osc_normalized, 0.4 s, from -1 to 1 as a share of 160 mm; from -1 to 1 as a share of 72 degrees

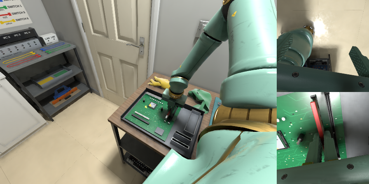R 299 -465 52, 0 0 -100, -97 -24 0, 7. L 222 519 218, 1 0 -100, 100 0 1, 110. Base. Head -43 43. Camera 124 -57 566, 53 -50 -68, -68 -73 0

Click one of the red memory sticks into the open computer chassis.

[0.002, 0.001, 0.002, 0.000, 0.000, 0.000, 0.59, 0.000, 0.000, 0.000, 0.000, 0.000, 0.000, -1.00, 0.000, 0.000, 0.000, 0.000, 0.000]
